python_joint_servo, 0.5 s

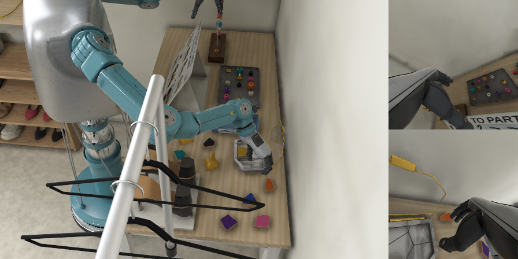R joints 52 58 -59 80 33 -78 93, 513 -520 74, 0 0 -100, 38 -92 0, 54, tips 16 12 124, 21 81 126, 4 81 125. L joints 73 9 -43 100 29 -115 50, 532 60 345, 0 0 -100, -100 0 0, 96, tips 15 12 123, 21 -106 124, 4 -106 125. Torso joints 350. Base. Camera 44 -1197 1064, 23 66 -72, 95 -33 0
right.servo_j([0.903, 1.019, -1.038, 1.390, 0.568, -1.356, 1.625])
right.gripper.move(0.054)
right.move_thumb(0.016, 0.012, 0.124)
right.move_index(0.021, 0.081, 0.126)
right.move_middle(0.004, 0.081, 0.125)
left.servo_j([1.279, 0.151, -0.753, 1.738, 0.513, -2.007, 0.868])
left.gripper.move(0.096)
left.move_thumb(0.015, 0.012, 0.123)
left.move_index(0.021, -0.106, 0.124)
left.move_middle(0.004, -0.106, 0.125)
torso.move(0.350)
base.move(0.000, 0.000, 0.000)

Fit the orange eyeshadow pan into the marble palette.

right.servo_j([0.873, 1.098, -1.041, 1.165, 0.786, -0.813, 0.979])
right.move_thumb(0.016, 0.013, 0.124)
